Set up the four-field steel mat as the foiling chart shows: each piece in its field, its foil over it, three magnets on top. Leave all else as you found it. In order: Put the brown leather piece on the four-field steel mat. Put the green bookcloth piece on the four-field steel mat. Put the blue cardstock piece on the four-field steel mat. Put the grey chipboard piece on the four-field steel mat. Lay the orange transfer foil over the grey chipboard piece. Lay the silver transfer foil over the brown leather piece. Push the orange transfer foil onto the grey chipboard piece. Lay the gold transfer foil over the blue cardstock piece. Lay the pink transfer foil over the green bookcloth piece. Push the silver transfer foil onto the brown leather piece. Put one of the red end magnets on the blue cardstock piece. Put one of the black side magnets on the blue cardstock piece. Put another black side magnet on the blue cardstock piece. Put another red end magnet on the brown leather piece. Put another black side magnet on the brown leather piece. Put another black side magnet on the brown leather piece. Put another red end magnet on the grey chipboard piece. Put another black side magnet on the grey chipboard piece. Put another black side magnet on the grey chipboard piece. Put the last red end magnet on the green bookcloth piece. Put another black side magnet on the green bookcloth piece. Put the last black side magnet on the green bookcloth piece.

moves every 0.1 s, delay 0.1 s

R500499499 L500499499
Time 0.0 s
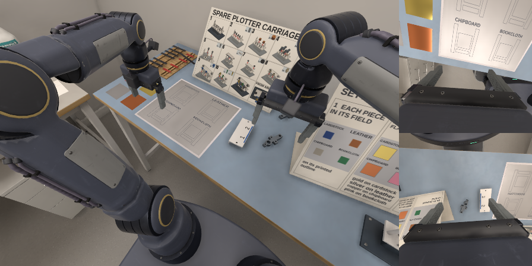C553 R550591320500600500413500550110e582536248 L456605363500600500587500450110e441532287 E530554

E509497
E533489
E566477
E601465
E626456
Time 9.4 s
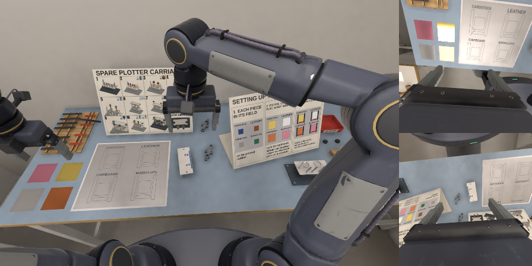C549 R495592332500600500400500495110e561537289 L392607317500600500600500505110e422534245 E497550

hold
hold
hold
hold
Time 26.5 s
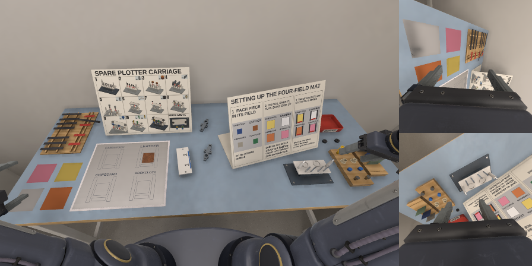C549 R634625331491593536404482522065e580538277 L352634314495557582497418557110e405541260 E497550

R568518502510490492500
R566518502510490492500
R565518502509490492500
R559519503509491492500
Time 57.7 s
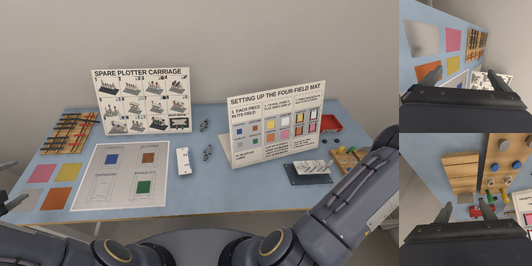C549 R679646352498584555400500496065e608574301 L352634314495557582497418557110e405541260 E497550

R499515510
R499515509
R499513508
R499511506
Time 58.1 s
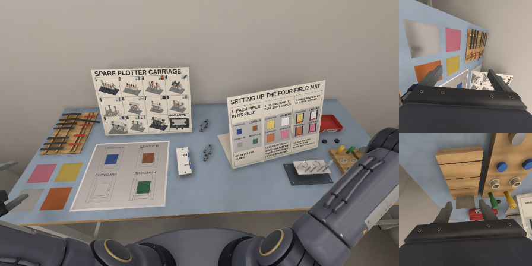C549 R679653357497584554400500495065e609580303 L352634314495557582497418557110e405541260 E497550

R499506504
hold
R500500500
hold
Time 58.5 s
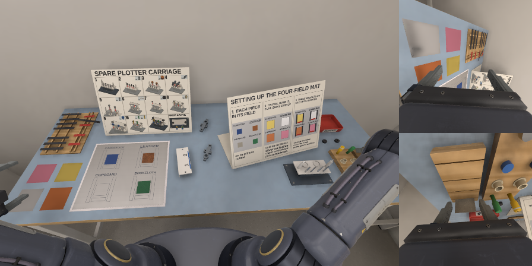C549 R679655358497584554400500495065e610581304 L352634314495557582497418557110e405541260 E497550

hold
hold
R500499499500500500483
hold
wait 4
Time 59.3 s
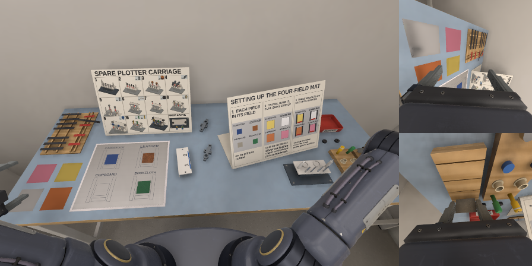C549 R679655358497584554400500495050e610581304 L352634314495557582497418557110e405541260 E497550

R499492499
R499481499e495493501
R499471496500501500500
R497468492499501501500
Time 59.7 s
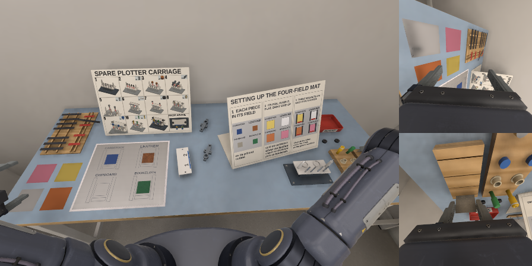C549 R679651358497584554400500495050e609580304 L352634314495557582497418557110e405541260 E497550

R493466478497503503500
R486465461495506505500
R474464451493509507500
R457467454491510508500e462450486
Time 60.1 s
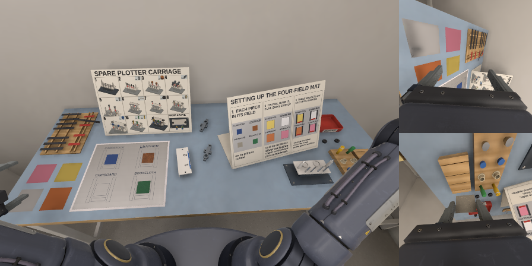C549 R675637346497586550400495502050e604569301 L352634314495557582497418557110e405541260 E497550

R441473465490510509500e452448484
R428479477490510509500e448450478
R424485485491510508500e450455469
R422488488491510508500e460459450
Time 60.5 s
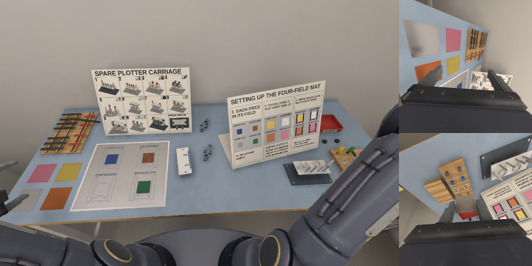C549 R646626334493592539403484520050e581543289 L352634314495557582497418557110e405541260 E497550

R425490489491509508500e477468434
R426493490491509508500e491479427
R425497492491509508500
R422501493491509508500
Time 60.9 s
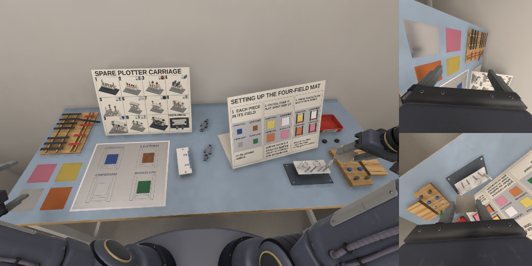C549 R616623330487595529409477535050e577534261 L352634314495557582497418557110e405541260 E497550

R421504493491510508500
R420505493491510508500
R422505494491510508500
R420505494491510508500
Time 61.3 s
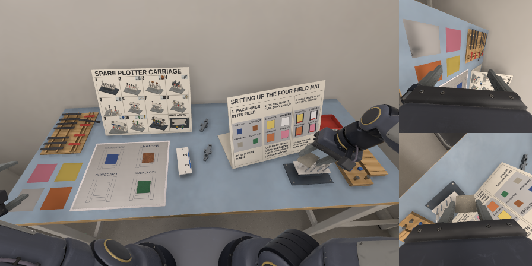C549 R583625328480596519418473551050e583537246 L352634314495557582497418557110e405541260 E497550

R421506494492509508500
R419506494492509509500
R421506494491510509500
R420507494491510509500
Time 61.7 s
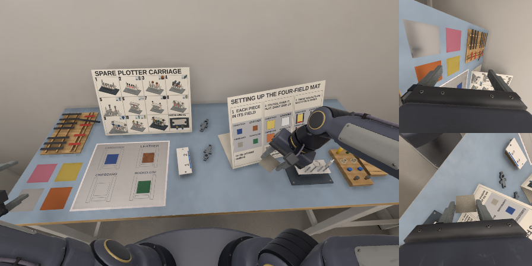C549 R551628325472595511429472565050e581535251 L352634314495557582497418557110e405541260 E497550

R420508494492510509500
R420509494492510509500
R421510495492510509500
R420511495491510509500
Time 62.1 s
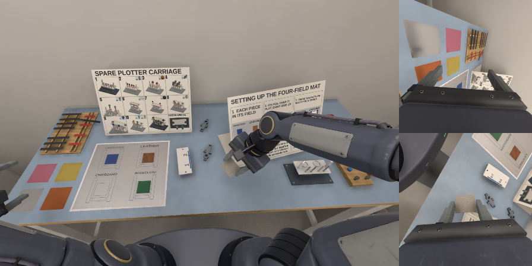C549 R522631323464593505441473576050e575533261 L352634314495557582497418557110e405541260 E497550

R421510495492510509500
R420510495492510509500e453500535
R422510496492510509500
R420510496492510509500
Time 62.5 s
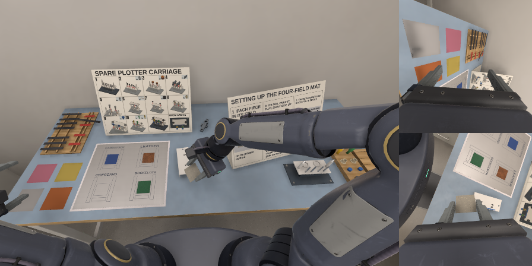C549 R486637321453588499457478587050e553532279 L352634314495557582497418557110e406541260 E497550

R419510496492511509500
R421509496492511509500
R420510496492510509500
R422511497492510509500
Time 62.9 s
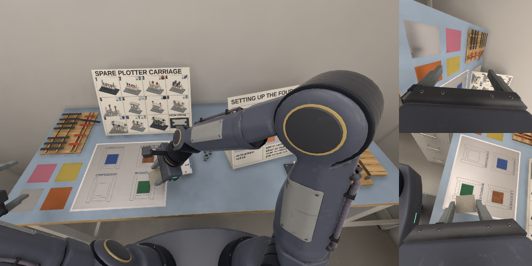C549 R454641319444582496472485595050e533538290 L352634314495557582497418557110e406541260 E497550

R420512497492511509500
R421513497492511509500
R424514497492510509500
R430516498493509508500
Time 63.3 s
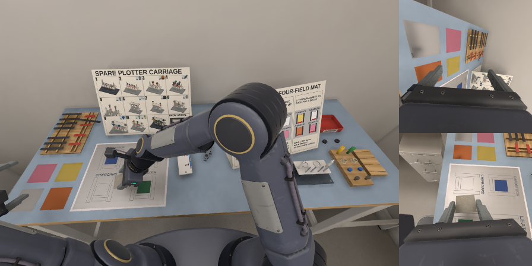C549 R422646318434575495487495599050e513549297 L352634314495557582497418557110e406541260 E497550

R445517499495507507500
R467520500497505505500
R487518501
R497511501
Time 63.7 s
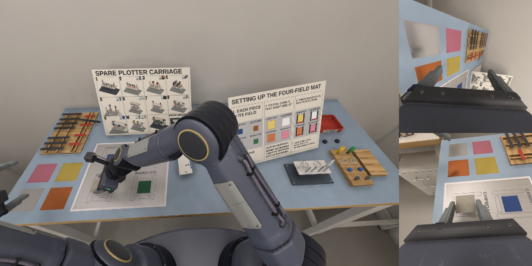C549 R406654317430571496494500600050e503560302 L352634314495557582497418557110e406541260 E497550

R500505501
hold
R500500500
R500499499
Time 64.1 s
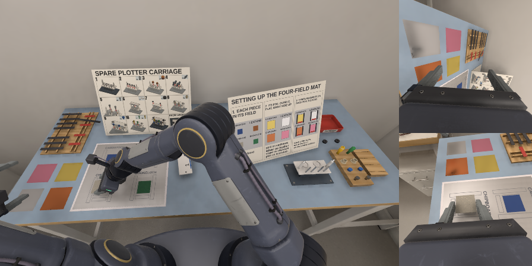C549 R406656318429571496495500600050e503561303 L352634314495557582497418557110e406541260 E497550

hold
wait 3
R502499499
R503499499
hold
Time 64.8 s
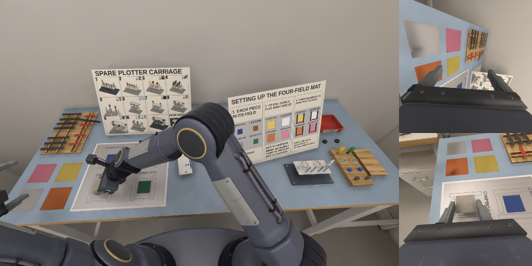C549 R406656318429571496495500600050e503561303 L352634314495557582497418557110e406541260 E497550

hold
hold
R501508500499500502500
R500515500499500503500
R501515501
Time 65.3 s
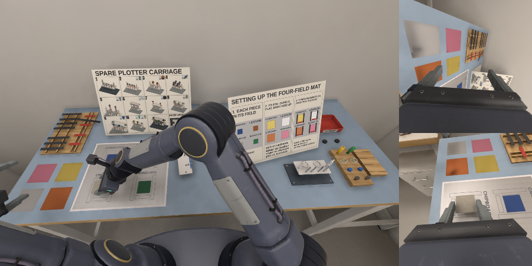C549 R406657318429570496494500600050e504562305 L352634314495557582497418557110e406541260 E497550

R501510499500500502500
R501505498
R501503499
hold
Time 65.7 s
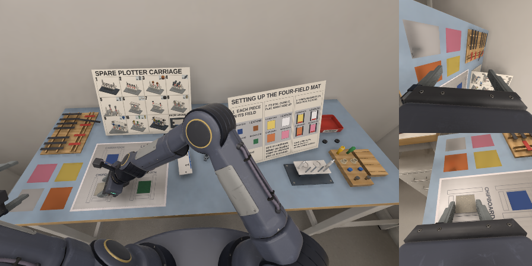C549 R406662318427568496495501600050e506569312 L352634314495557582497418557110e406541260 E497550

hold
hold
R501499499500500500515 L501499499500500500460
L501499499500500500460
L501499499500500500460
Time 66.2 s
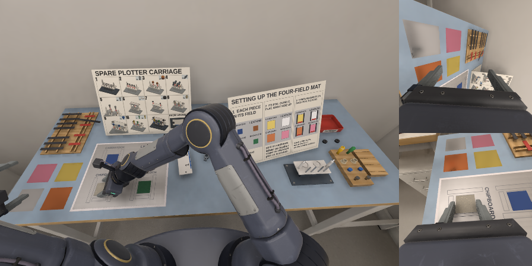C549 R406662318427568496495501600050e505569312 L352634314495557582497418557110e406541260 E497550

hold
L501499499500500500460
L501499499500500500460
L501499499500500500462
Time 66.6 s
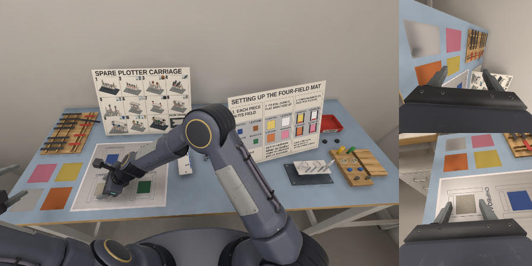C549 R406662318427568496495501600065e505569312 L352634314495557582497418557070e406541260 E497550

hold
hold
hold
R502493499 L505502499
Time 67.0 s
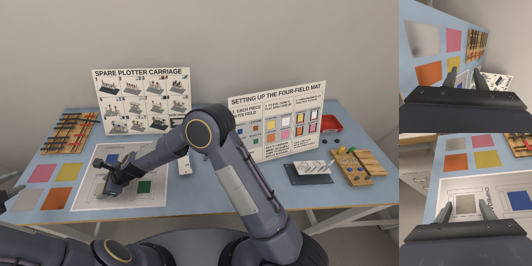C549 R406662318427568496495501600065e505569312 L352634314496557582497418557040e406541260 E497550

R504482499 L511508497
R509472499 L518516495
R518467499 L524524493
R529463499 L526527493
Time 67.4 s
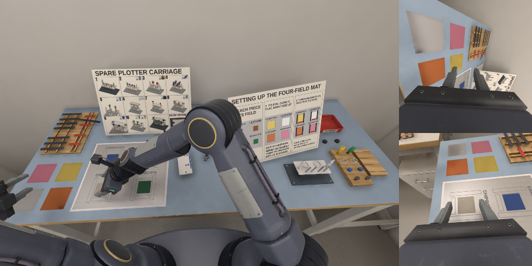C549 R408654318427568496495501600065e507563309 L357639313495557582497418557040e406541260 E497550

R539459499 L523527494
R547456499 L517524495
R551457499 L510520497
R554464498 L504512499
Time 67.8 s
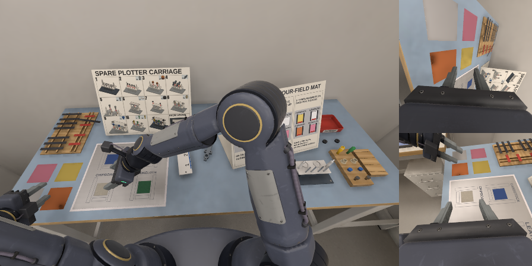C549 R427635318427568496495500600065e526545299 L365651311495557582497418557040e400546264 E497550

R558471498 L501506499
R563481498
R565490499 L501499499
R567495498
